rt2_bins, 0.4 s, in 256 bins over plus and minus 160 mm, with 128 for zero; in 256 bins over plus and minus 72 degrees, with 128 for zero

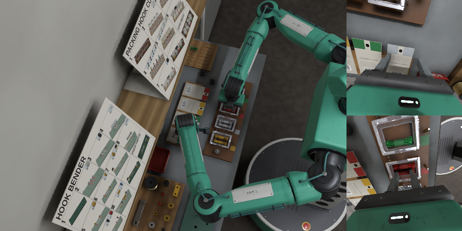R 464 -93 33, 0 0 -100, -100 -2 0, 30. L 609 122 27, 0 -1 -100, -1 100 -1, 74. Base. Camera 387 742 1755, 17 -38 -91, -95 -31 -4

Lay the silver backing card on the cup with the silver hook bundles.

0 127 130 128 128 128 127 184 120 121 134 128 128 128 84 128 128 128
